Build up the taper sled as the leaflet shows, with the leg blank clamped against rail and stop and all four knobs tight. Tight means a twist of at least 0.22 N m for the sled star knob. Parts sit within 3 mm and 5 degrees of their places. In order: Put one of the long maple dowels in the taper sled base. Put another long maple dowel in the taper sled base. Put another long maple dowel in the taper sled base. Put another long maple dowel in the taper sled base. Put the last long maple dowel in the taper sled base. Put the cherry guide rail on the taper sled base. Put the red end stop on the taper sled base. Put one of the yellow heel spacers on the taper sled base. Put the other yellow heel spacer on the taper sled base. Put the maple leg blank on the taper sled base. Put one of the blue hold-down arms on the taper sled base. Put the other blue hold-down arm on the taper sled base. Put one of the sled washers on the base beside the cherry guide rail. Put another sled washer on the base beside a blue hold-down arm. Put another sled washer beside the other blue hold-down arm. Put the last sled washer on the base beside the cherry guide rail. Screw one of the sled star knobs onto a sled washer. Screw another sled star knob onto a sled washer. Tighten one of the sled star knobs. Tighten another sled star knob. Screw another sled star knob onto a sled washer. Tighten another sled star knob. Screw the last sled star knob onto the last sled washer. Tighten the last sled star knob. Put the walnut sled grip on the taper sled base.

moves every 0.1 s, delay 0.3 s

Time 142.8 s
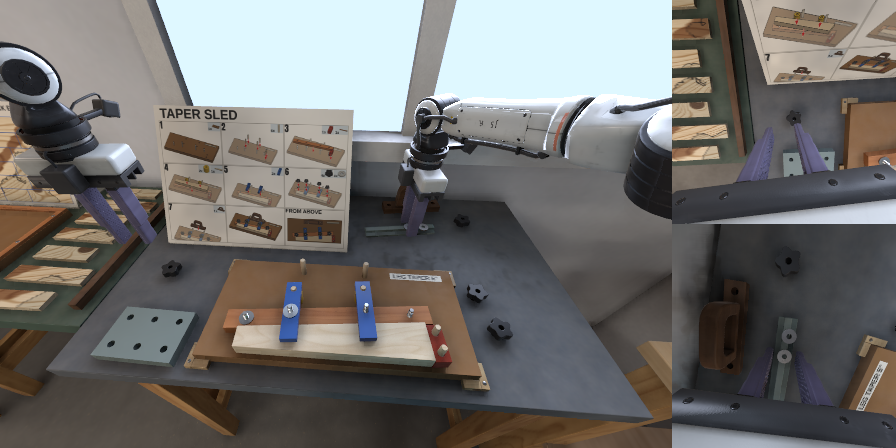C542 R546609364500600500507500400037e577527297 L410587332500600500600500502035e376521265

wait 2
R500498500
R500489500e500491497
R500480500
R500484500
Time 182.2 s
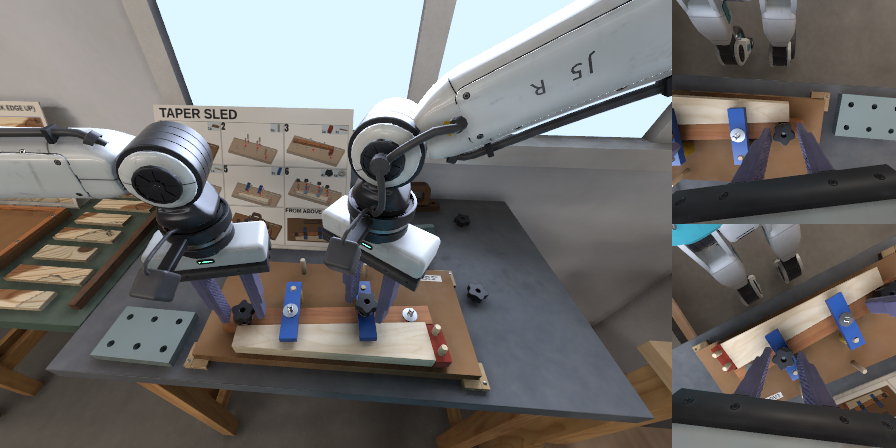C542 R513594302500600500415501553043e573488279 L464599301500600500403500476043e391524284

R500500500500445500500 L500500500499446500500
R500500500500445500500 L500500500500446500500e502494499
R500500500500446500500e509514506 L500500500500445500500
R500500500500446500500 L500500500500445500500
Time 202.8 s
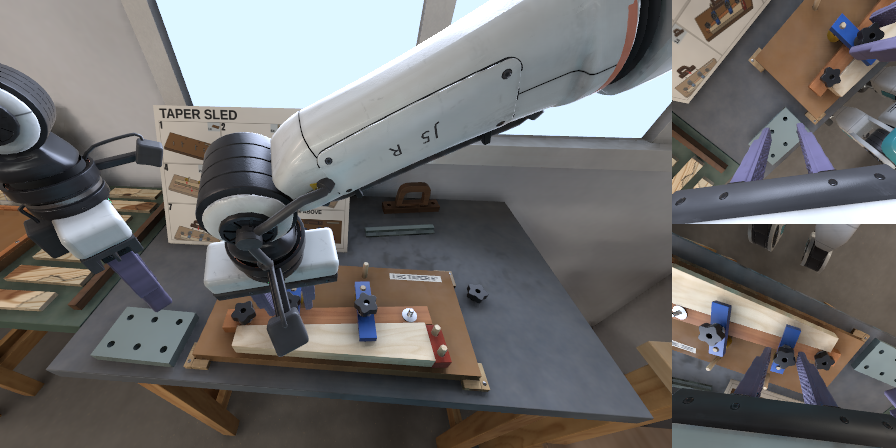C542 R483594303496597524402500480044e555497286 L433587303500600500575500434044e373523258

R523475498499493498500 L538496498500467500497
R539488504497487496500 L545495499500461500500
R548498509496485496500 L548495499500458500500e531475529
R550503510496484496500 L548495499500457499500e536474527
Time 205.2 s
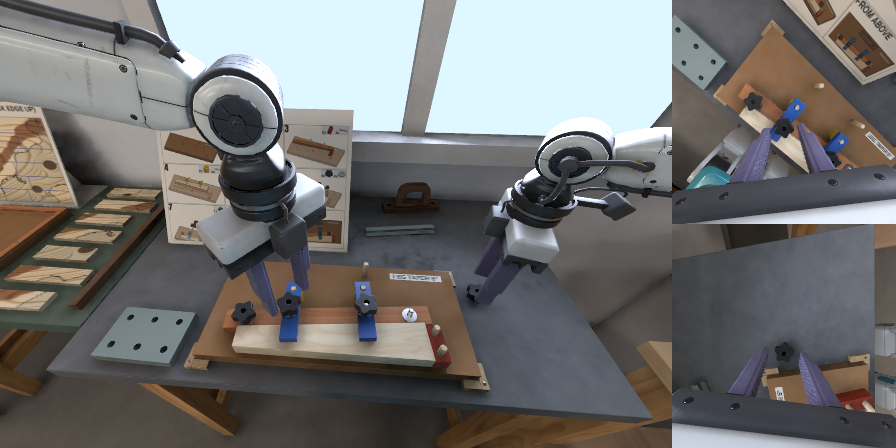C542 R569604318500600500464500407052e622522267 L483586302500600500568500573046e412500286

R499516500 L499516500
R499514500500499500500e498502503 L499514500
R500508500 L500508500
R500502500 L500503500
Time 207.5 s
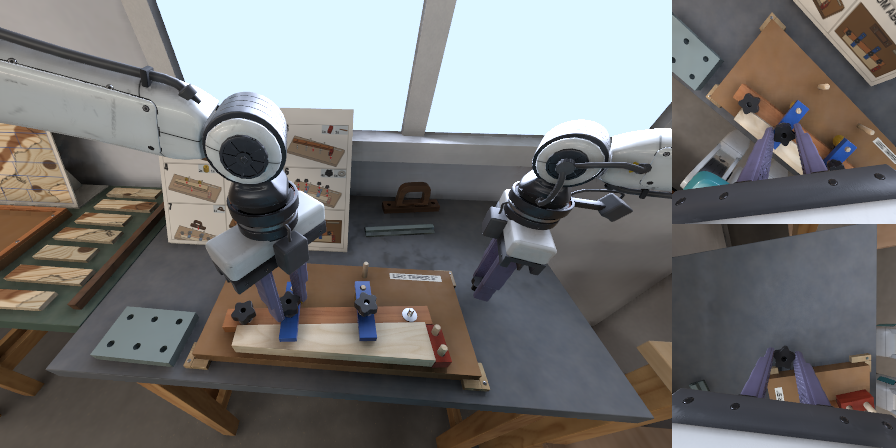C542 R568604318500600500464500407034e622521267 L483593302500600500568500574034e413503288

R469486488500457500500e486490512
R467486487499455500500e486492513
R467486486499455500500e485493513
R468486486499455500500e484493513
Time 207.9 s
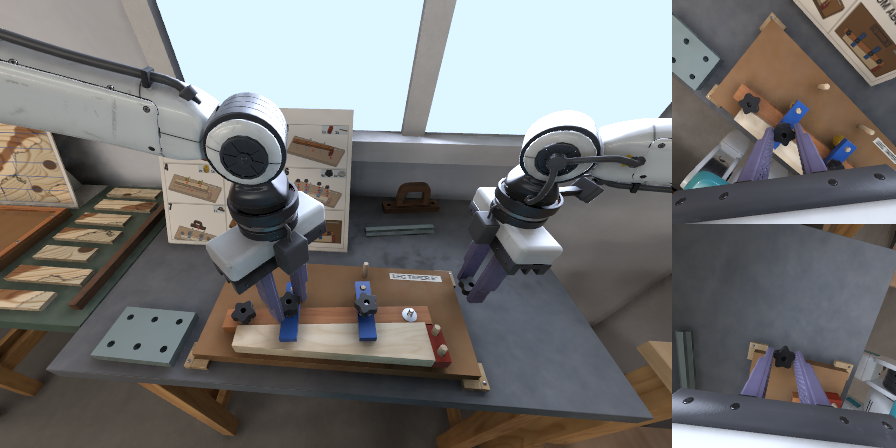C542 R559600314500600501510501401034e619519270 L483593302500600500568500574034e413503288

R468486487500455500500e483493513
R468487487500455501500e481495514
R470489487499457501500e481497514
R477500491499468500500e485500512
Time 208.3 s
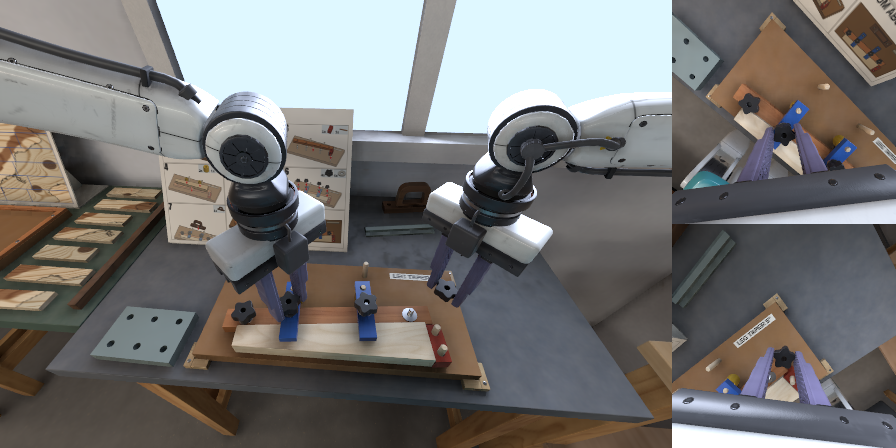C542 R545593308501600500572500430034e613515276 L483593302500600500568500574034e413503288

R486511494500480500500
R493510497500490501500
hold
hold
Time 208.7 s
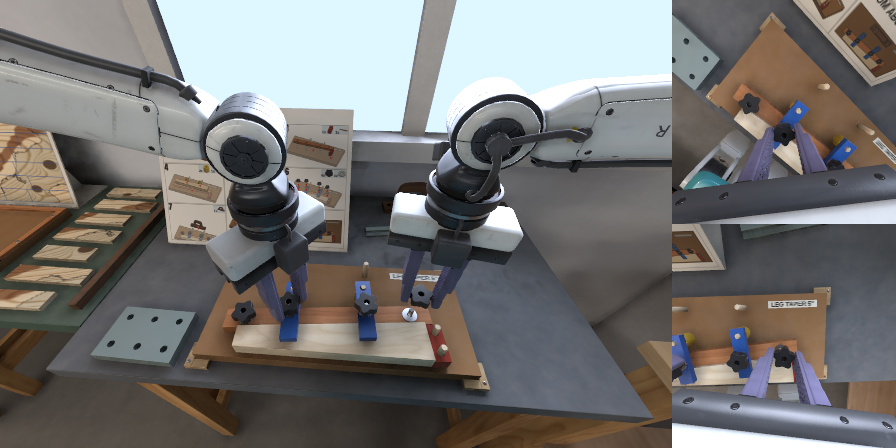C542 R533591303501600500598499479034e605514281 L483593302500600500568500574034e413503288

hold
R500505500
R500509500
R500511500
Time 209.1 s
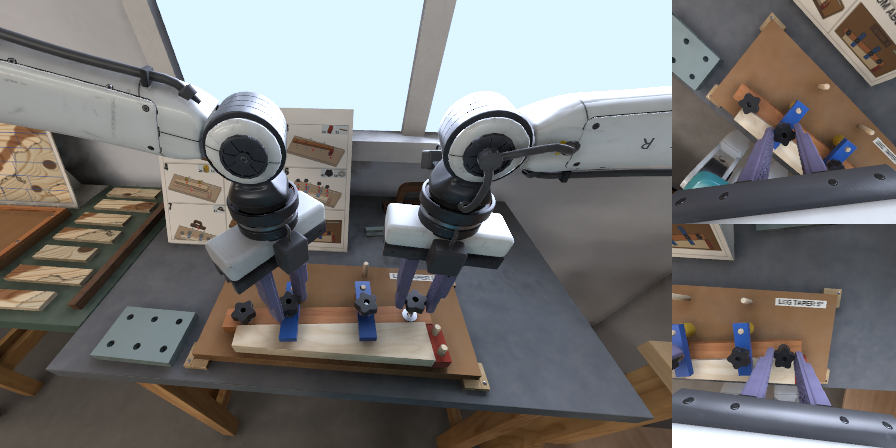C542 R532593303500600500599500484034e604515283 L483593302500600500568500574034e413503288

R500511500
R500507500
R500502500
hold
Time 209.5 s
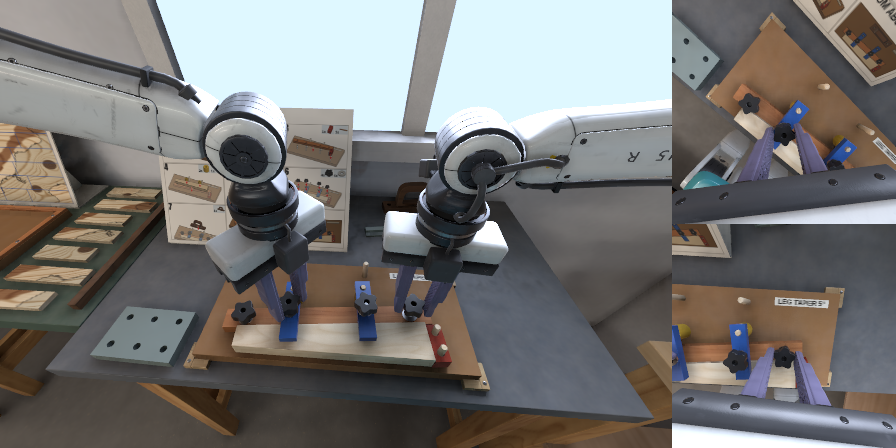C542 R532597303500600500599500484034e604517283 L483593302500600500568500574034e413503288

hold
R500502501500521500504 L500500500500523500500e498503501
R500502501500542500500 L500500500500547500500
R500502501500548500500e497492499 L500500500500555500500
R500502501500549500500 L500500500500556500500
R500502500500550500500 L500500500500556500500e496511504
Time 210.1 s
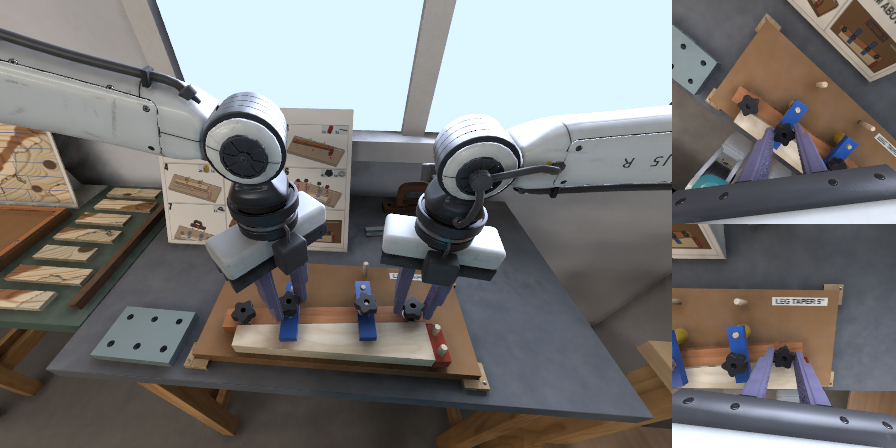C542 R532598303500600500596500472034e603517284 L483593302500600500578500563034e412504288

R500502500500550500500 L500500500500556500500
R500502500500549500500e496491498 L499500500500556500500e497510503
R500502500500549500500 L499500500500556500500
R500502500500550500500 L499500500500556500500
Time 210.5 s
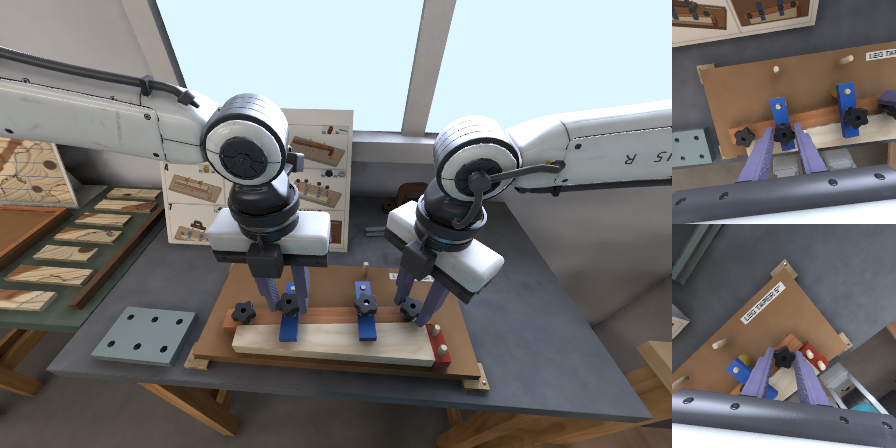C542 R532598303500600500552500414034e603514283 L483593302500600500599500483034e411509291

R500502500500550500500 L499500500500556500500e497509502
R500502500500549500500 L499500500500556500500
R500502500500549500500e495489498 L499500500500556500500
R500502500500550500500 L499500500500556500500
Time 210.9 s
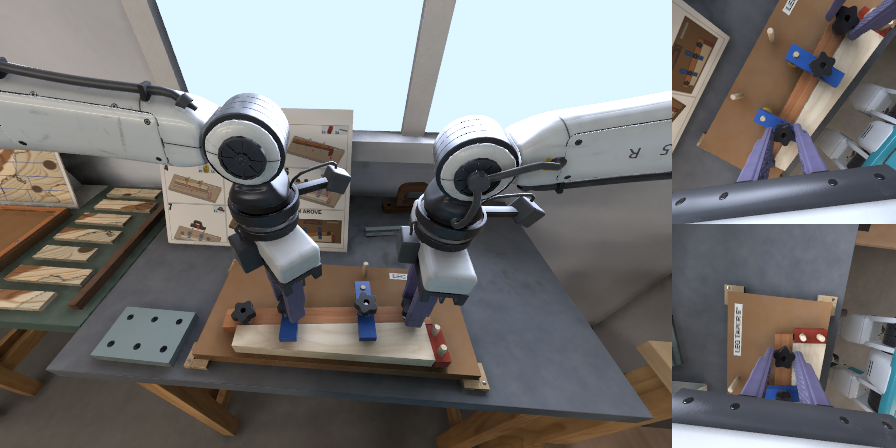C542 R532598303500600500480500402034e601510282 L483593302500600500552500415034e409514292

R500502500500550500500 L499500501500556500500e498508502
R500502500500549500500 L499500501500556500500
R500502500500549500500e492489497 L499500501500556500500
R500502500500550500500 L499500501500556500500e499506501
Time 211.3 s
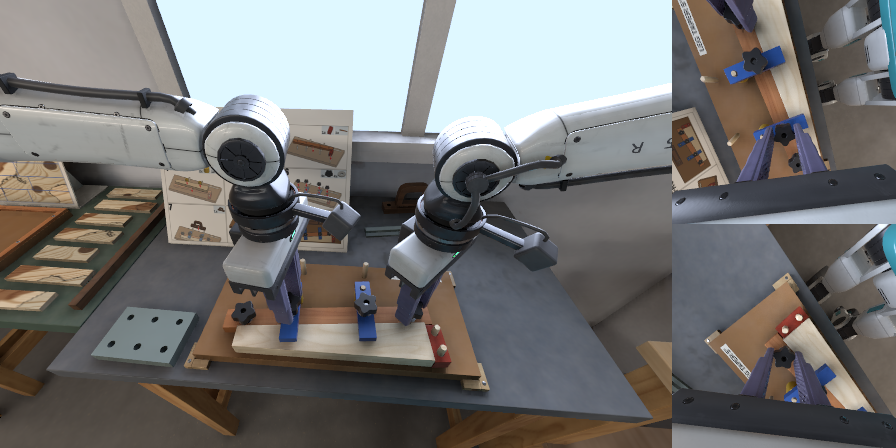C542 R532598303500600500419500442034e600506281 L483593302500600500469500405034e409519294

R500502500500550500500 L499500501500556500500
R500502500500549500500 L499500501500556500500
R500502500500549500500 L499500501500556500500e499506501
R500502500500550500500 L500500501500556500500
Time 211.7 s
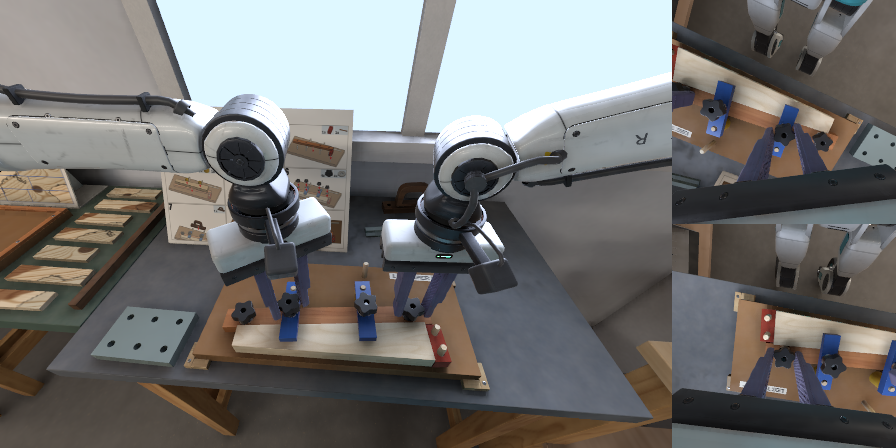C542 R532598303500600500401500513034e597501280 L483593302500600500408500461034e408522294

R500502500500550500500e488485495 L500500501500556500500
R500502500500549500500 L500500501500556500500
R500502500500546500500 L500500501500552500500e500505501
R500502500500529500500 L500500501500532500500
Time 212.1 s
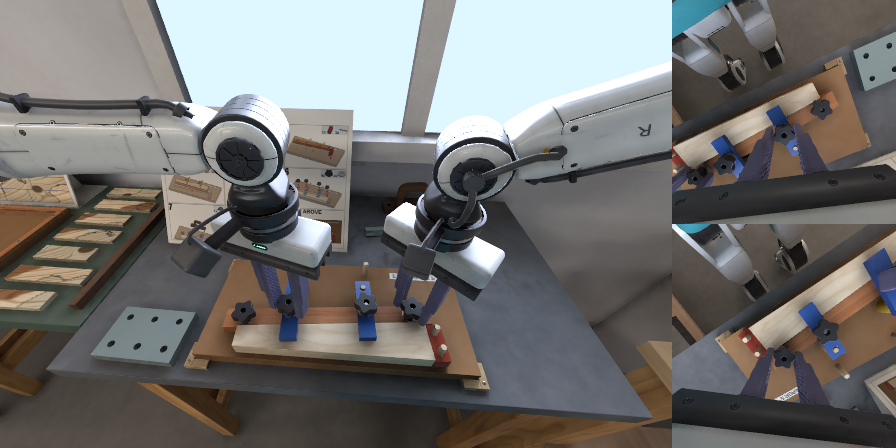C542 R532598303500600500436500577034e594497278 L483593302500600500410500544034e408525295

L500500501500511500500
R500502501500502500500
hold
R500502500500500500515 L500500501500500500514
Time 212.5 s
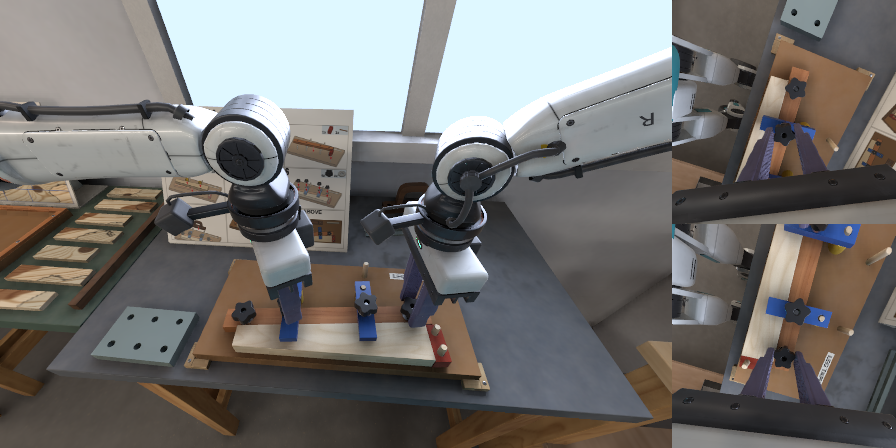C542 R532598303500600500492500600034e590491276 L483593302500600500460500592034e408528296

R500502500500500500509 L500500501500500500509
hold
hold
hold
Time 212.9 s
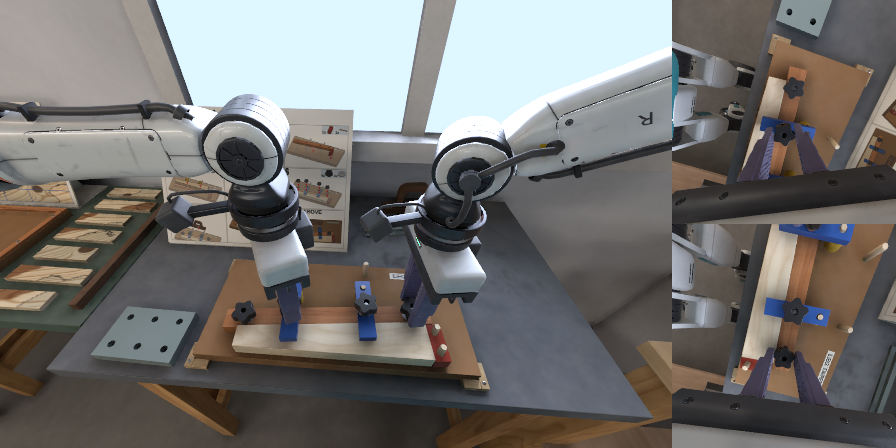C542 R532598303500600500493500600034e590491276 L483593302500600500462500592034e408528296

hold
R500499500500496500500 L500500499500496500500
R500499500500477500500 L500500500500477500500
R500500501500457500500 L500500500500456500500e500495499
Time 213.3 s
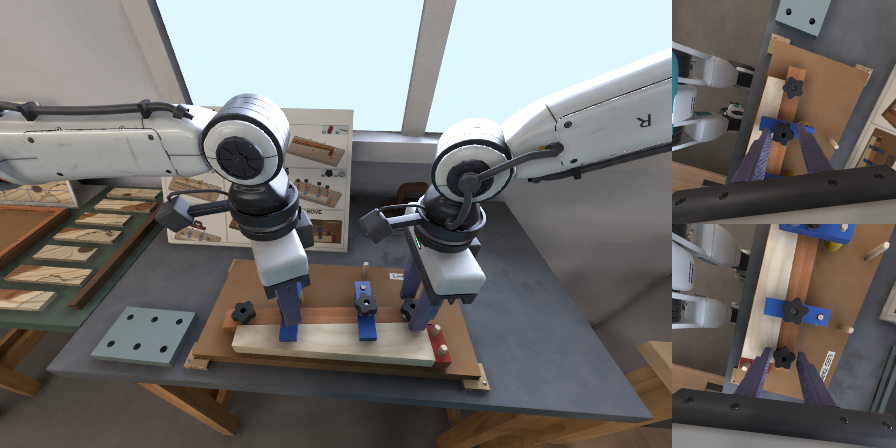C542 R532599303500600500493500600043e590491276 L483593302500600500461500592043e408528295

R500501500500447500500 L500500500500447500500
R500500500500445500500 L500500500500446500500e500491498
R500500500500446500500 L500500500500446500500
R500500500500446500500 L501500500500445500500
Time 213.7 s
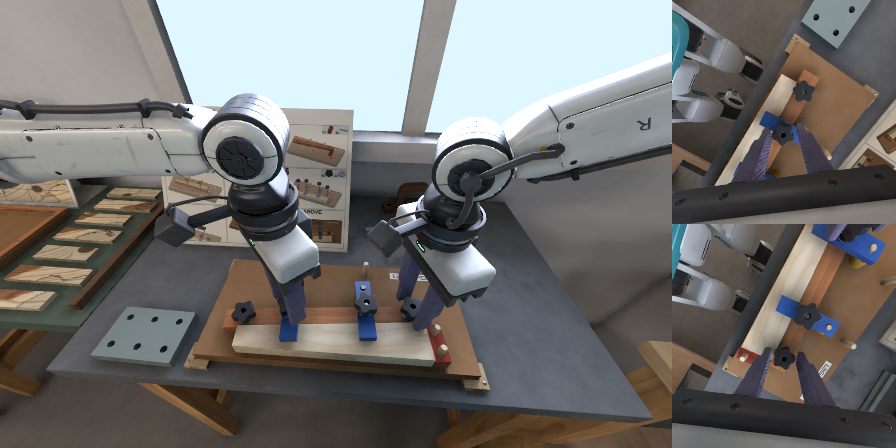C542 R532598303500600500460500592043e592494277 L483593302500600500432500573043e408527295

R500500500500445500500e507511504 L501500500500445500500e501493499
R500500500500445500500 L500500500500445500500
R500500500500446500500 L500500499500446500500e500492498
R500501500500446500500 L500500500500446500500
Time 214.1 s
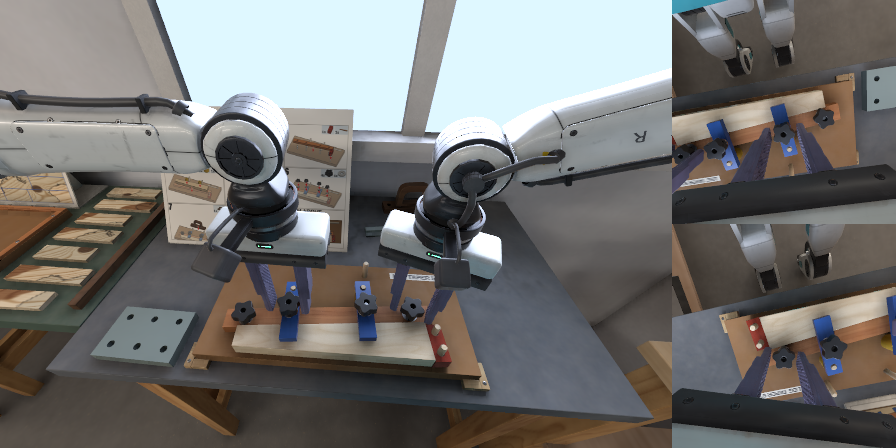C542 R532598303500600500405500532043e597501279 L483593302500600500400500499043e408524295

R500500500500445500500e505510502 L500500500500445500500e501491498
R500500500499445500500 L500500500500445500500
R500500500500446500500 L499500500500446500500
R500500500500446500500e504509502 L500500500500445500500e501490497
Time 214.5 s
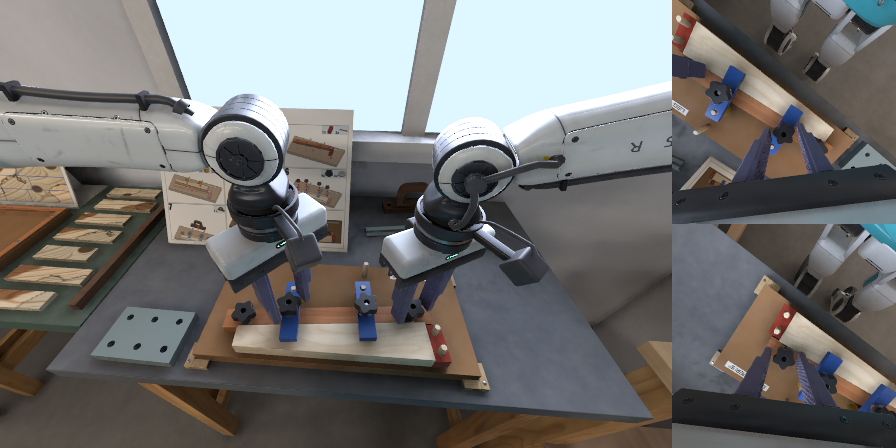C542 R532598303500600500413501451043e599506281 L483593302500600500434500425043e409520294

R500500500500445500500 L500500500500445500500
R500500500500445500500e503508502 L500500500500446500500e502490497
R500501500499446500500 L500500500499446499500
R500500500499446500500 L500500500499445500500e502490497
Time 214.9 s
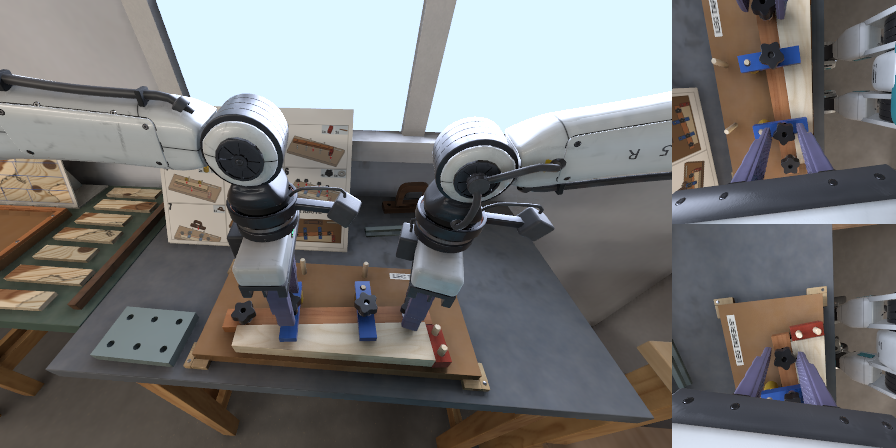C542 R532598303500600500478500402043e601511282 L483593302500600501512500401043e409516293

R500500500500445500500 L500500500500445500500
R500500500500445500500e501506502 L500500500500446500500
R500500500500445500500 L500500500500446500500
R499500500500445500500 L500500500500445500500e505487496
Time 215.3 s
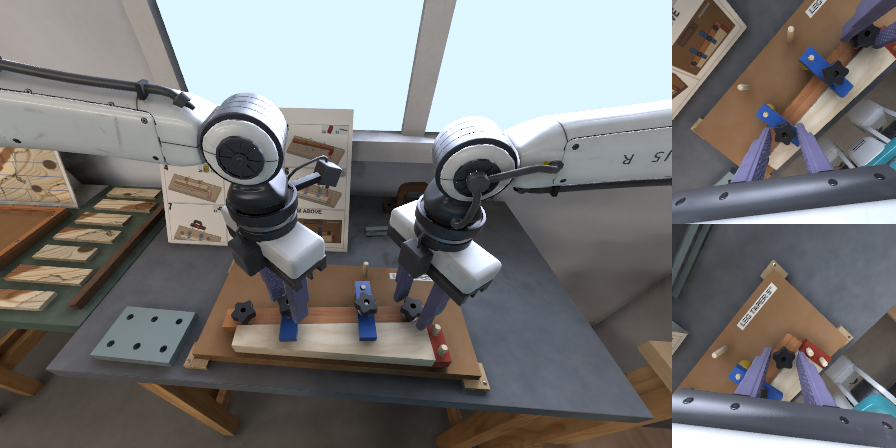C542 R532598303500600500558500419043e603515283 L483593302500600500582500442043e410512291

R500501499500446500500 L500500500500445499500
R500500500500450500487e501504501 L500500500500449500487
R500500500500469500500 L500500500500469500500
R500500500500489500500 L500500500500490500500
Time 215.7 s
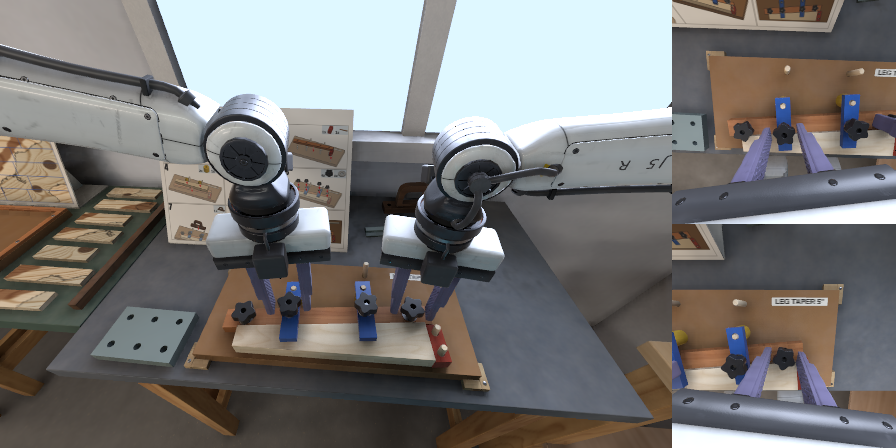C542 R532598303500600500599500489043e604518284 L483593302500600500598500522043e412507290

hold
R500500500500500500493 L500500500500500500493
hold
hold
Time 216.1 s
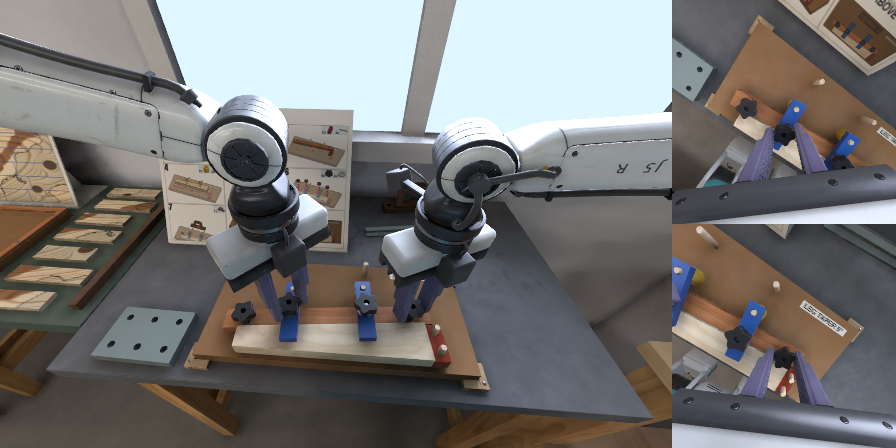C542 R532598303500600500593500537034e604520284 L483593302500600500576500565035e412504289

R500500500500500500504 L500500500500500500504
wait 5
R500500500500524500500 L500500500500524500500e498504501
R500500500500549500500 L500500500500548500500
R500500500500556500500 L500500500500555500500
R500500500500556500500e497491499 L500500500500555500500e496511504
R500500500500557500500 L500500500500556500500
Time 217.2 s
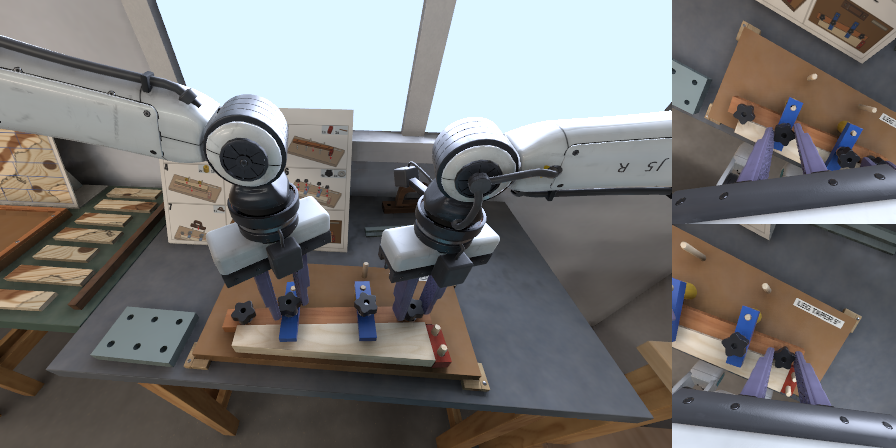C542 R532598303500600500599500513034e604519284 L483593302500600500590500544034e412505289

R500500500500557500500 L500500500500556500500e497510503
R500500500500556500500e496490498 L499500500500556500500
R500500500500556500500 L499500500500556500500
R500500500500557500500 L499500500500556500500
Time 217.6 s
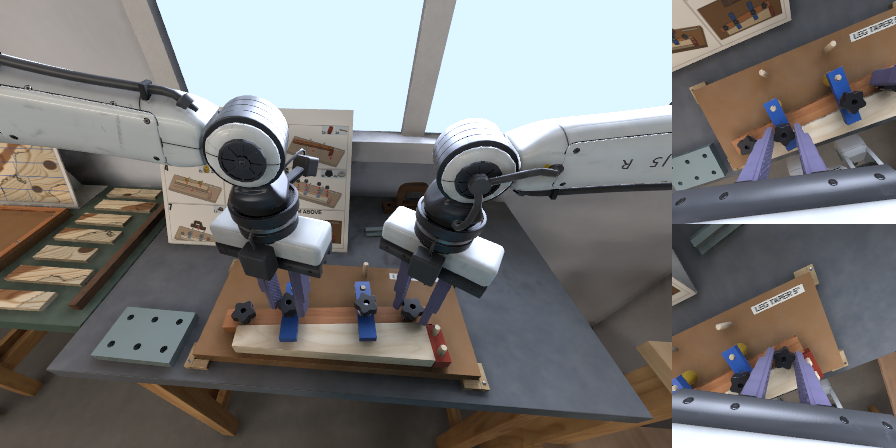C542 R532599303500600500574500433034e603516283 L483594302500600500592500461034e410511291

R500500500500557500500e496490498 L499500500500556500500e499508502
R500500500500557500500 L499500500500556500500
R499500500500557500500 L499500500500555500500
R499500501500557500500e494489498 L499500501500555501500e499508502
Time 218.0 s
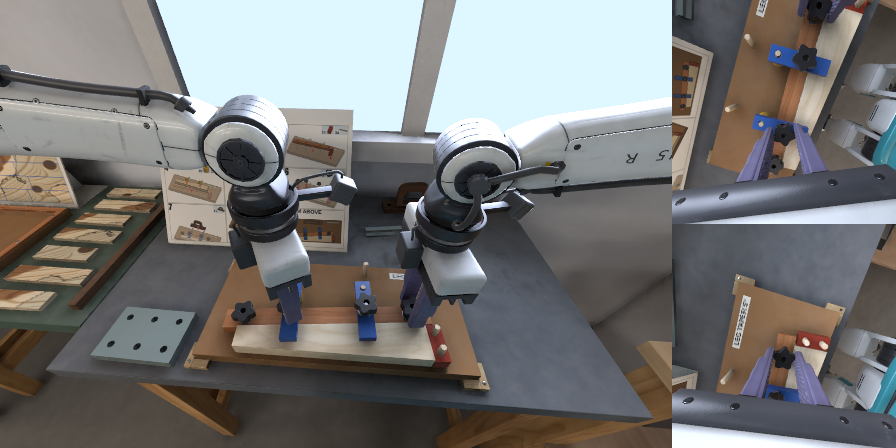C542 R532598303500600500497500400034e602512283 L483593302500600500531500405034e409516293

R500500501500556500500 L499500501501556500500
R500500501500556500500 L499500501501556500500
R500500501500557500500e493487497 L499500501501556500500e500506501
R500500501500557500500 L499500501501556500500
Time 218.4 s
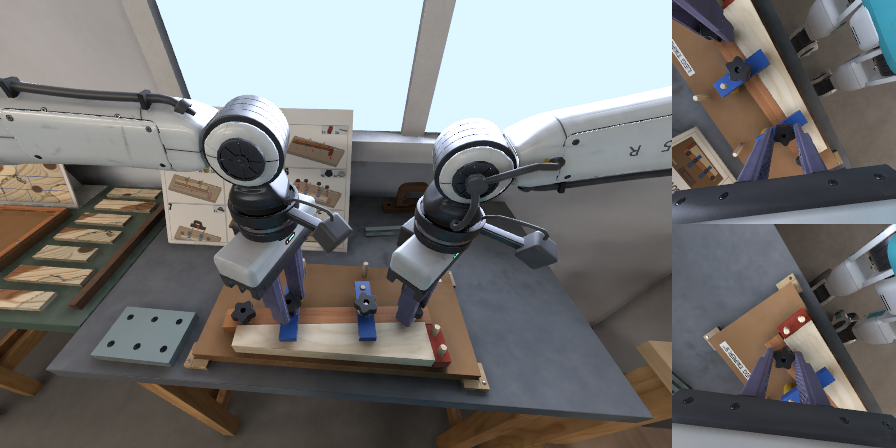C542 R532599303500600500421500438034e600508282 L483593302500600500449500414034e409519294

R500500501500557500500 L499500501501556500500
R500500501500557500500e491486495 L499500501501556500500e500506501
R500500501500556500500 L499500501501556500500
R500500501500556500500 L500500501501556500500
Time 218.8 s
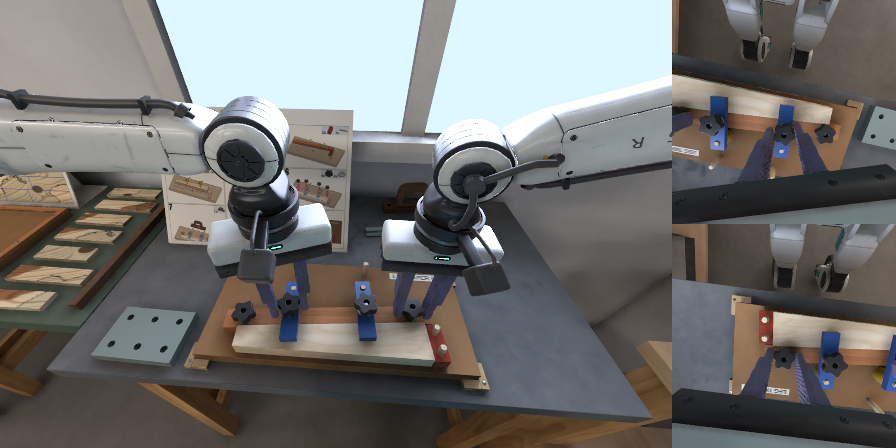C542 R532599303500600500402500520034e598503280 L483594302500600500402500482034e408523295

R500500501500557500500 L500500501500556500500e500505501
R500500501500557500500 L500500501500556500500
R500500501500553500500 L500500501501552500500
R500500501500533500500 L500500501500532500500
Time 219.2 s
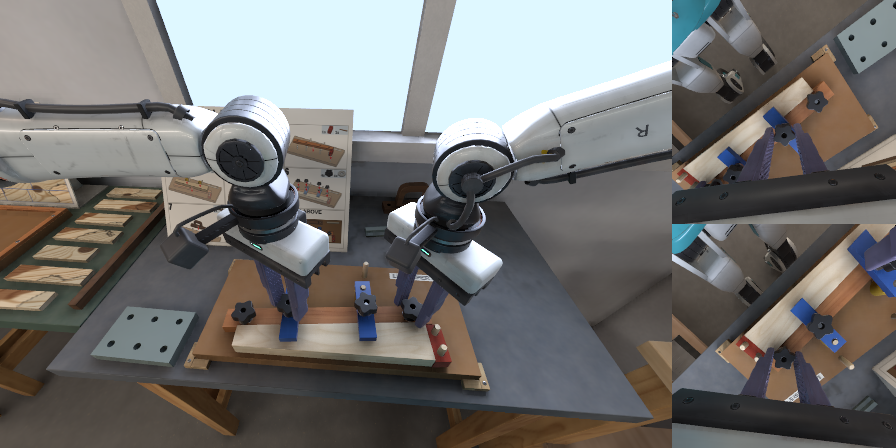C542 R532599303500600500451500587034e594496278 L483594302500600500422500563034e408526295

L500500501500511500500
hold
hold
R500500500500500500515 L500500501500500500514
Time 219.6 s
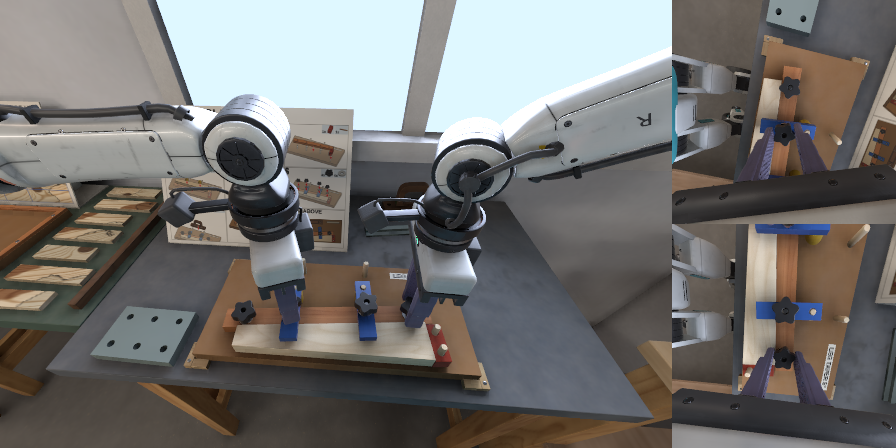C542 R532598303500600500511500599034e590491276 L483593302500600500471500596034e408529296

R500500500500500500509 L500500501500500500509
hold
hold
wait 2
R500500500500496500500 L500500499500496500500e499495499
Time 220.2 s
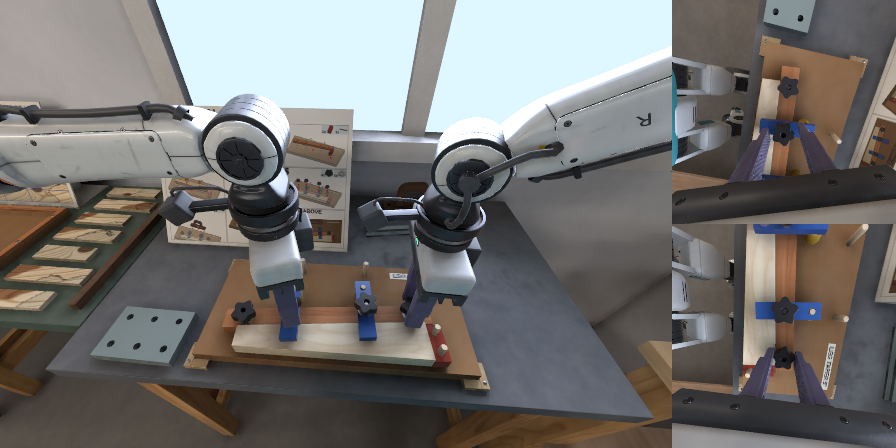C542 R532598303500600500511500599034e589491276 L483593302500600500472500596048e408529296

R500500500500476500500 L500500500500476500500
R500500500500454500500 L500500500500454500500
R501501500500445500500e510513506 L501500500500445500500
R500500500500444500500 L500500500500443500500
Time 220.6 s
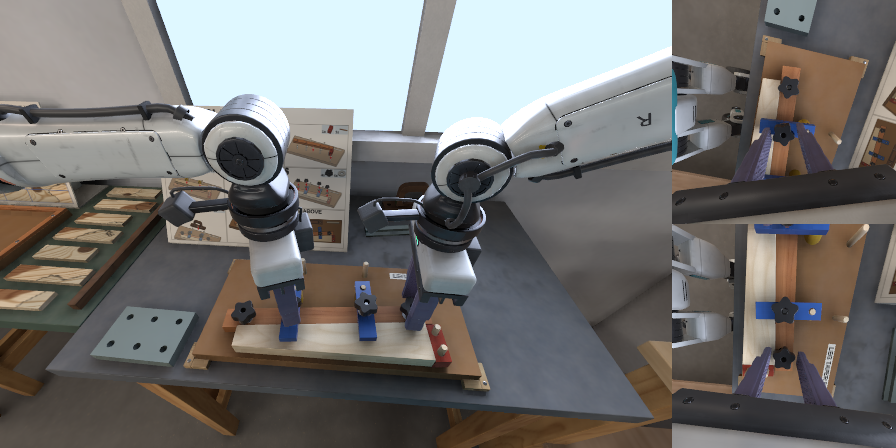C542 R532598303500600500509500600043e590491276 L483593302500600500470500595043e408528295

R500500500500443500500 L500500500500443500500e500491498
R500500500500443500500 L500500500500443500500
R500500500500443500500 L501499500500444500500
R500500500500443500500e507511504 L500500500500444500500e500491498
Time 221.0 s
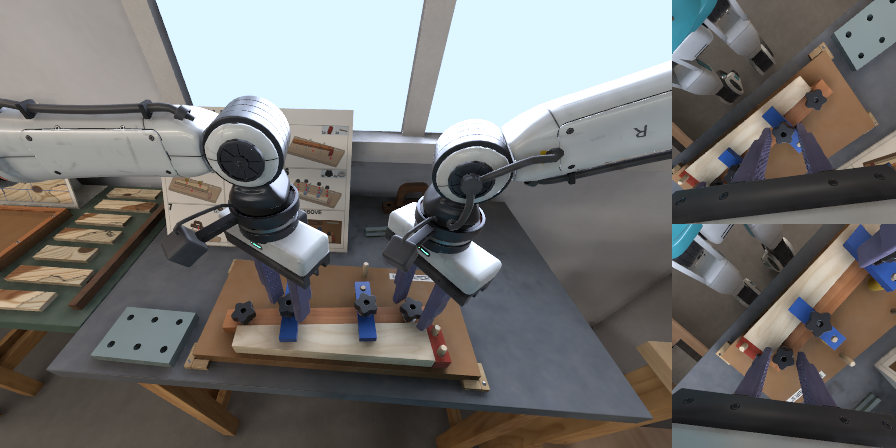C542 R532599303500600500437500578043e594497278 L483594302500600500412500547043e408526295

R500500500500444500500 L499500500500443500500
R500500500500444500500 L500500499500443500500
R500501500500443500500e506511502 L500500500500443500500e501491498
R500500500500443500500 L500500500500443500500
